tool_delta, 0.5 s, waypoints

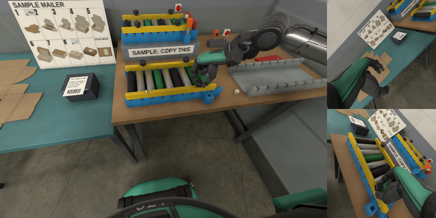R 145 297 340, 0 100 0, -71 0 71, 13, tips 15 28 125, 16 67 125, 7 44 69, -10 42 62, -22 41 56. L -586 180 22, 0 100 1, -2 1 -100, 46, tips 15 -16 124, 24 -78 126, 7 -77 125, -10 -40 66, -22 -39 59. Base. Head -10 45. Camera 1243, 2 82 58, 100 -3 0

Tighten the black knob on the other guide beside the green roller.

R500500500500500500505t493497500i507503500m500500500r500500500l500500500 L500500500500500500499t500499500i500500500m500500500r500500500l500500499 B500500500 E499500
